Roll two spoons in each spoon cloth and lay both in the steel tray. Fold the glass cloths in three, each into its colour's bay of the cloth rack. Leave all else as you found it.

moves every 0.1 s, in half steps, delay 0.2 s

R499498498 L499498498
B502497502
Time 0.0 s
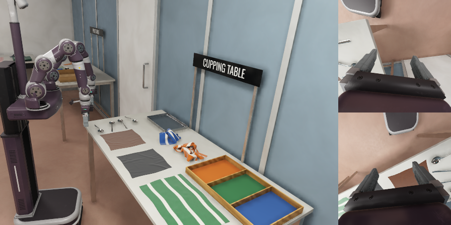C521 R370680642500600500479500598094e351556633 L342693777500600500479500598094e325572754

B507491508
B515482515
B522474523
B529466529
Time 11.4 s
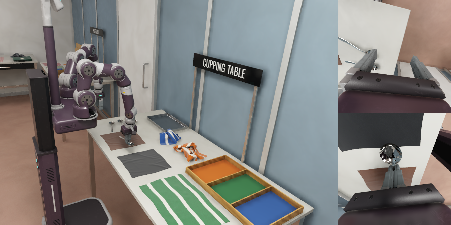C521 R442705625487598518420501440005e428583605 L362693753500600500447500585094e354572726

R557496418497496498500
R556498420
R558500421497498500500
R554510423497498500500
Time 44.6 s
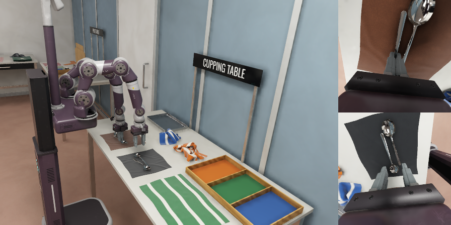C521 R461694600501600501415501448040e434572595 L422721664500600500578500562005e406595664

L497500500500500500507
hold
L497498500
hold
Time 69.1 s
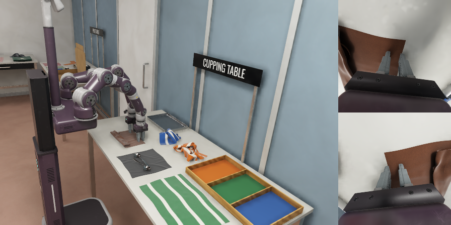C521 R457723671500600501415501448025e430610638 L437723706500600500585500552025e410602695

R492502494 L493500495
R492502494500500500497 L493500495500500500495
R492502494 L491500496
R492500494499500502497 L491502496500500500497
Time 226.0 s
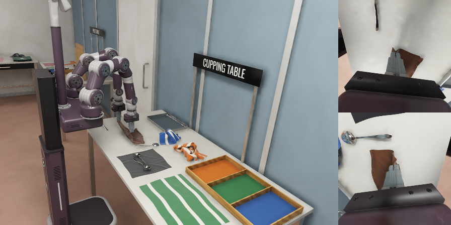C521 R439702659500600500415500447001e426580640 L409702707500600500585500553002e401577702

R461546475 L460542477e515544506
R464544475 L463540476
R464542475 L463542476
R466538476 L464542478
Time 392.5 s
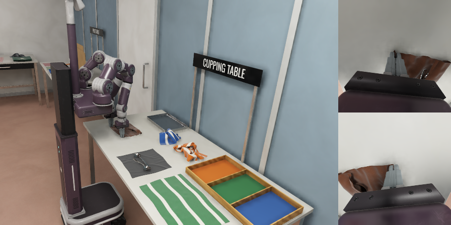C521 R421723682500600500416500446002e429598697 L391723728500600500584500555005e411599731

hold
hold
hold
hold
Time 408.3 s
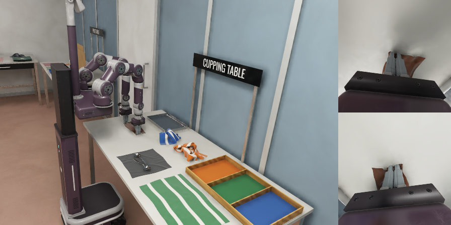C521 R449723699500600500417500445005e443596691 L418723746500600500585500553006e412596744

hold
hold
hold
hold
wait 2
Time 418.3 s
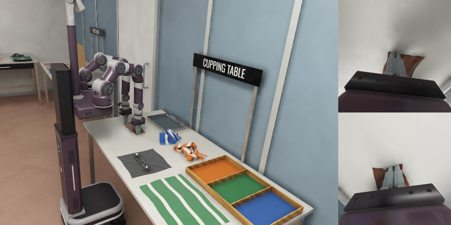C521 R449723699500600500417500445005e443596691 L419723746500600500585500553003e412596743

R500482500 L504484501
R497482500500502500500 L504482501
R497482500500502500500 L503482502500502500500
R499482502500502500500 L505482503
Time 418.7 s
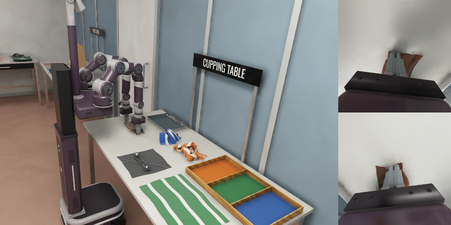C521 R449720699500600500416500446003e442593691 L420720746500600500585500553003e412593743

R500484500500502500500 L505482503
R500488500500502500500 L503486502
R498490499 L502490501
R498494499 L500494500
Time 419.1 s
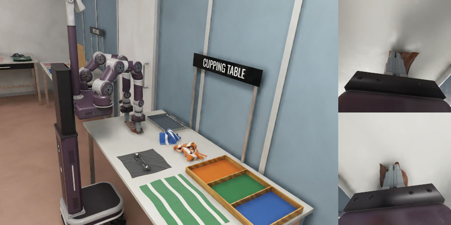C521 R450716700500600500415500447003e441590690 L421716747500600500585500553003e411590743

hold
hold
hold
Le509498501
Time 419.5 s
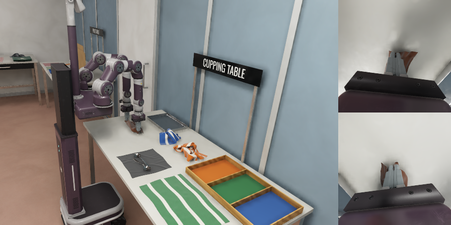C521 R450716700500600500415500447003e441590690 L421716747500600500585500553003e411589743

hold
Le509498501
Le509498501
R502494501 L503494500
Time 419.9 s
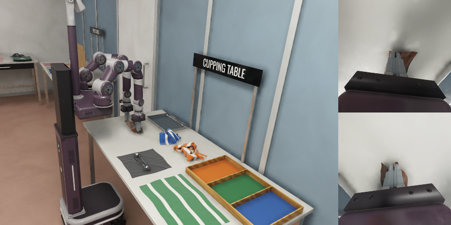C521 R450716700500600500415500447003e441590690 L421716747500600500585500553003e411589744

R508488503 L508488503
R515482506 L515482506
R522474511 L525474510
R531466515 L532466513
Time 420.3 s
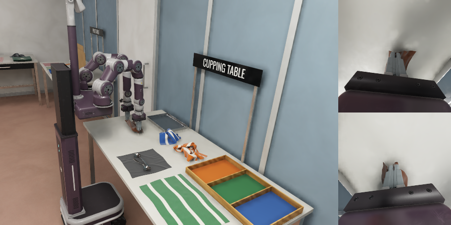C521 R452714701500600500415500447003e441588689 L423714748500600500585500553003e411588743

R539462518 L537462517
R547462521 L545462520
R551466521501502498500 L553468523501502498500
R554474524503502495500 L554476524503500495500
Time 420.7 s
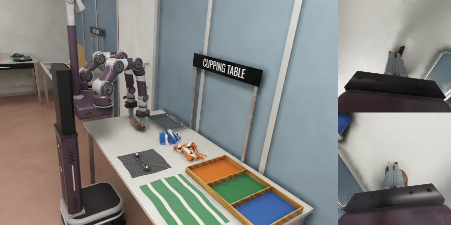C521 R460706705500600501415500447003e443583687 L432706752500600500585500553003e410583744

R559484524503500492500 L557482523506500492500
R561488524504500491500 L560486523506500492500
R561488524504500491500 L561490524504500491500
R560490523506500492500 L559492524504500491500
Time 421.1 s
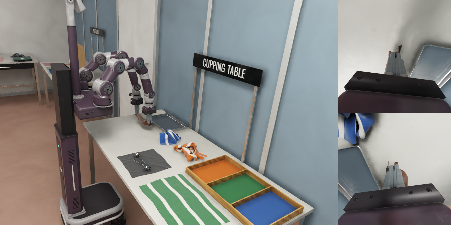C521 R473702710504600503415505448003e446583686 L445702757504600503585495552003e412583744

R559492524506500492500 L559492524504500491500
R559494524505500489500 L559494524507500490500
R559496527505500489500 L559496527508500489500
R559500527508500489500 L558498526506500487500
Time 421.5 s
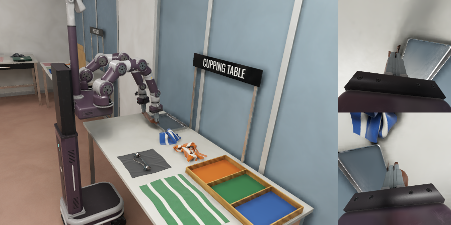C521 R487700716510599507415512448003e450587686 L459701763510599506585488552003e414587745

R559502527509500487500 L560500526506500487500
R558504526508500486500 L560502526508500486500
R558502526506500487500 L559502527508500486500
R558506526506500487500 L558508529508500489500
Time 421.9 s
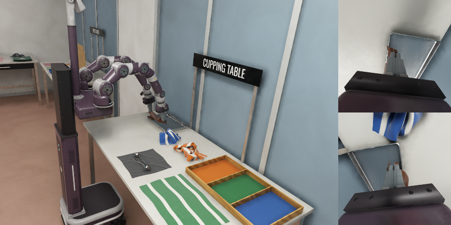C521 R501701722518598512417522449003e454593686 L472701769519598511583478551003e417593746

R558516526508500486500 L556516528508500489500
R553528525508500489500 L552526527506500487500
R542536524506500492500 L543536526504500491500
R534540521505500493500 L534542521505500493500e515566510
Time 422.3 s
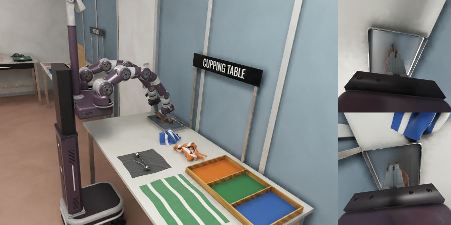C521 R514705729526595516419531450003e458603688 L485705776526595516581469550003e420604748

R529540518505500493500 L527542517505500493500
R524536515 L524536515503500492500
R522528513503500495500 L524530515
R520524514503500495500 L520526514503500495500
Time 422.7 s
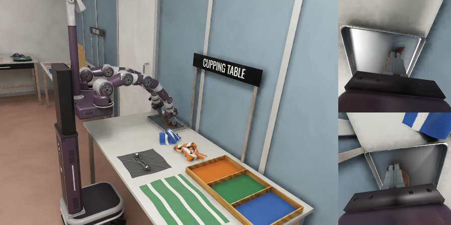C521 R522715733529594518420534451003e460617689 L493715781530594518580465549003e423619749

R518520513503500495500 L516520512503500495500
R513516509 L514514508
R508510506501500496500 L509508504502500497500
R503504502 L503504502
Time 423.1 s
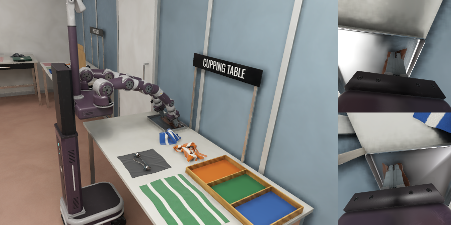C521 R526719736531593520421537452003e461628689 L497719783531593519579463548003e421633749

R500498500501500498500
hold
hold
hold
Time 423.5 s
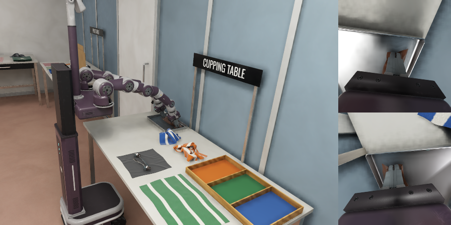C521 R526720736532592520421538452003e460630688 L498720784532592520579462548003e421636749

hold
L494496498
hold
hold
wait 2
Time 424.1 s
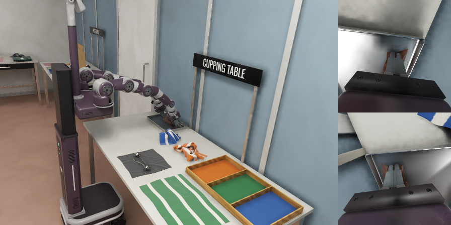C521 R526720736532592520421538452003e460630688 L498720784532592520579462548003e421635749

hold
hold
hold
R498498499
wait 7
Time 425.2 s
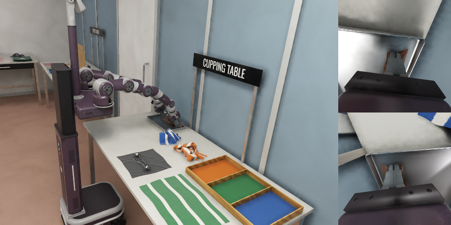C521 R526720736532592520421538452003e460630688 L498720784532592520579462548003e421635749

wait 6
R494490498 L494492498
R492484497 L491484496
R489476495498500503500 L486476492499500502500
R484470491 L483468490497500505500
R479466488498500503500 L478462489497500505500
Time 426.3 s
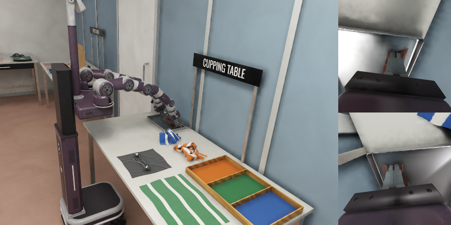C521 R526717736532593520421537451003e461626689 L496718783532593520579462548003e422628749

R476464483495500507500 L473462486495500507500
R467470477492500514500 L465468480492500511500
R460478474489500519500 L457476477489500519500
R454486475488500521500 L454486475488500521500
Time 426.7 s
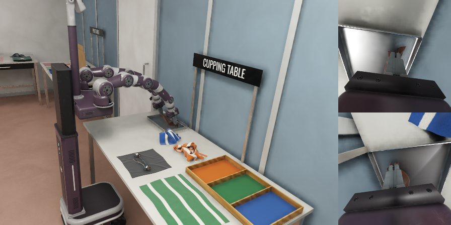C521 R520711733526595517419531450003e460615689 L491710780527595516581468549003e422615750

R454488475489500519500 L455490473489500519500
R460490477490500517500 L458492476490500517500
R465492480492500514500 L465492480492500514500
R474494484493500510500 L473496486493500510500
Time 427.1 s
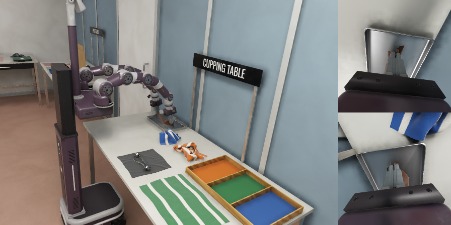C521 R511709727513599508416515448003e460609688 L482708774514599508584484551003e422609749

R479496488494500508500 L483496490494500508500
L490496493
R497496498
hold
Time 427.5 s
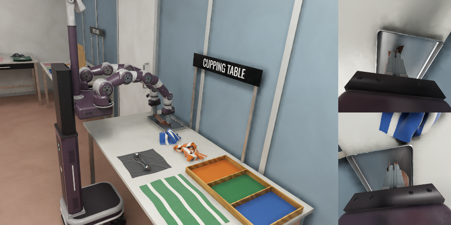C521 R507708725507600505415509448003e460607688 L478708772508600504585491552003e422608749

hold
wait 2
L497498500
L499498502
L500498500
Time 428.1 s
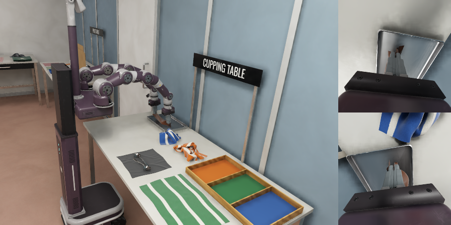C521 R507708725507600505415509448003e460607688 L478708772508600504585491552003e422608749

hold
hold
hold
R491494496499500502500 L491496496499500502500
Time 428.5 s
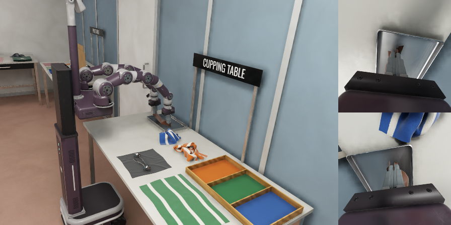C521 R507708725507600505415509448003e460607688 L479708772508600504585491552003e422608749

R486490492 L484492491
R479488488498500503500 L479488488498500503500
R470488484497500505500 L473486483497500505500
R463486479495500507500 L465486480497500508500
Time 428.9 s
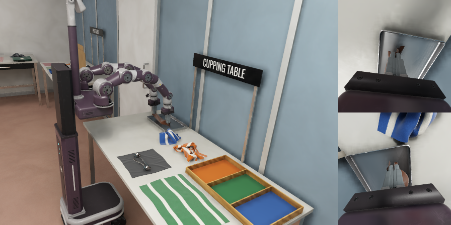C521 R504706723506600504415507448003e459604688 L475706770506600503585493552003e422605749

R460488477495500507500 L459488478497500508500
R458492476 L456494476
R458498473499500504500 L458496476498500503500
R458500473499500504500 L457500474498500503500
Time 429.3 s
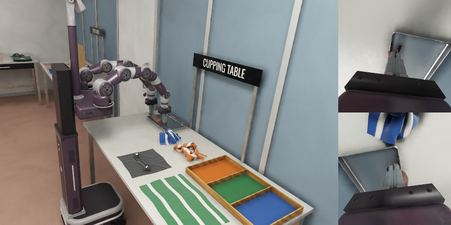C521 R497705719503600502415503448003e457597687 L468705766503600502585497552003e420598748

R461502475498500503500 L458504476498500503500
R474508484498500503500 L471516482
R491516496 L484528491
R513512509500500500500 L507526505
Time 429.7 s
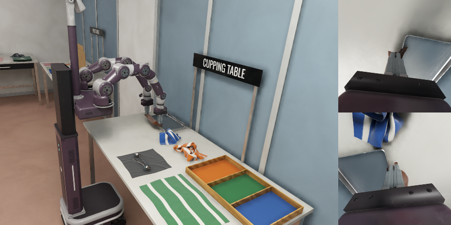C521 R489706714500600501415501448003e455594686 L460707761501600500585499552003e419594746

R531504519502500497500 L527516517
R538500522 L538506522502500497500
R540498523502500497500 L540500523
R537498524503500495500 L541496522502500497500
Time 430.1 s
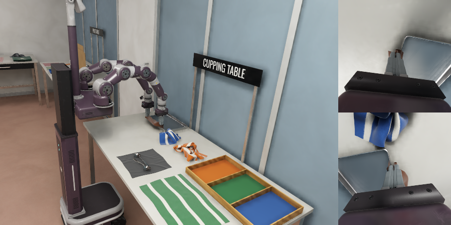C521 R496708718501600501415501448003e457599687 L466711765501600501585499552003e421602747

R537500524 L541498522503500495500
R540504523502500494500 L542500524502500494500
R540508523504500491500 L540504526502500494500
R537516524508500489500 L537512524507500490500
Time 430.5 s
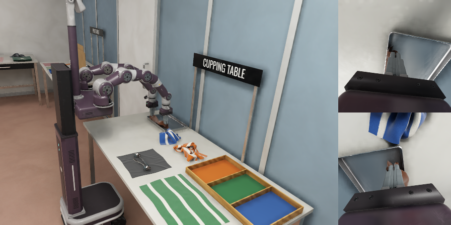C521 R504708723504600502415504448003e459607688 L475711769503600502585496552003e422610749

R534522521510500485500 L535518520509500484500
R532524520510500483500 L535520520510500483500
R534524521510500483500 L534520524511500481500
R535522523510500483500 L539518525511500481500
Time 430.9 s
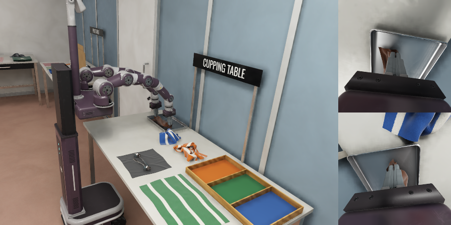C521 R512713728513599509416516448003e460615689 L483715775512599507585486552003e423618749

R538518522511500481500 L542512524511500481500
R535514523510500483500 L537510521510500483500
R531512519509500484500 L531508519509500484500
R523510516508500489500 L526508516509500487500
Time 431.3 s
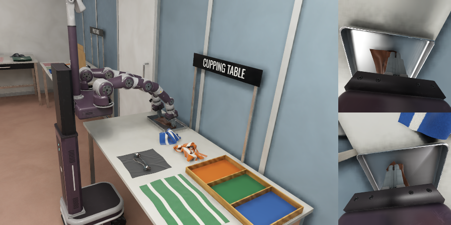C521 R521718733525596515419529450003e461624689 L492718780525596515582471550003e422627750

R520506514507500490500 L520510514507500490500
R516506509506500492500 L513512509506500492500
R511502505 L508506506505500493500
R503498502501500496500 L502504501
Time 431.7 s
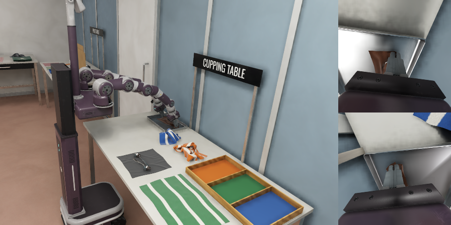C521 R526720737532593520421538452003e460630689 L498719784533592519579462548003e421634749

hold
hold
hold
R498498499
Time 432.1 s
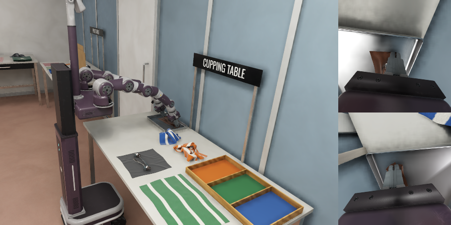C521 R526720737533592520422539452003e460631689 L498720784534592520579461548003e421636749

hold
hold
hold
hold
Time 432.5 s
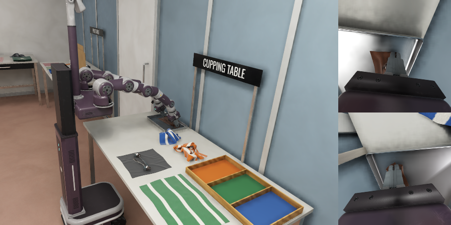C521 R527720737533592520422539452003e460631689 L498720784534592520579461548003e421636749

hold
hold
hold
hold
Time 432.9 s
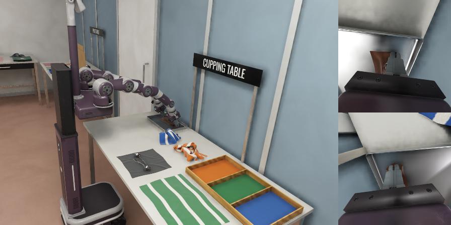C521 R527720737533592520422539452003e460631689 L498720784534592520579461548003e421636749

hold
hold
hold
hold
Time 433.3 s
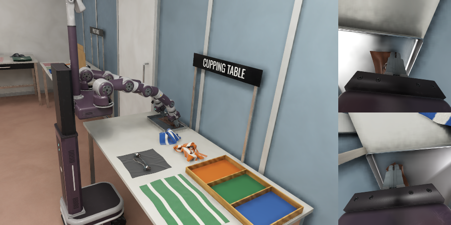C521 R527720737533592520422539452003e460631689 L498720784534592520579461548003e421636749

hold
hold
hold
hold
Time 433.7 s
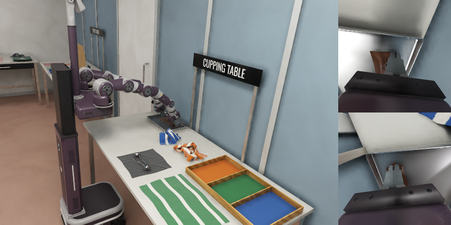C521 R527720737533592520422539452003e460631689 L498720784534592520579461548003e421636749

hold
hold
hold
hold
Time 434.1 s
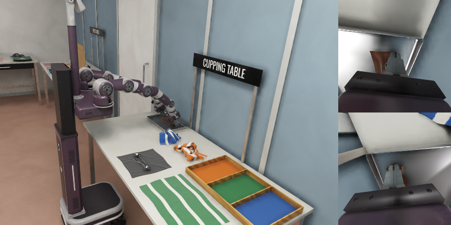C521 R527720737533592520422539452003e460631689 L498720784534592520579461548003e421636749

hold
hold
hold
hold
